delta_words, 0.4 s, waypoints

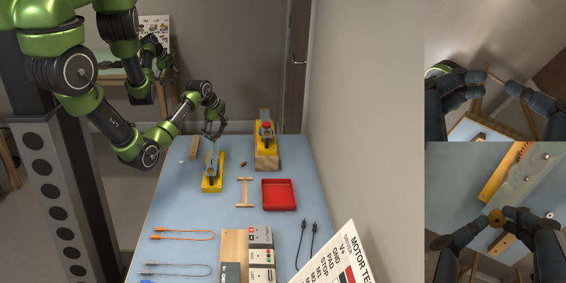R -28 747 1296, -4 100 3, -79 -1 -61, 17, tips 0 -17 145, 12 18 147, -12 17 146. L -267 710 1789, 0 100 0, 89 0 46, 22, tips 0 20 130, 12 -19 130, -12 -19 131. Base. Camera 851, -3 51 86, 100 5 0

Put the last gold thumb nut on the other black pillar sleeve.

R left 1 down 3 close 15t500506498i500496499m500496499 L right 0 open 1t500500500i500500500m500500500 B500500500
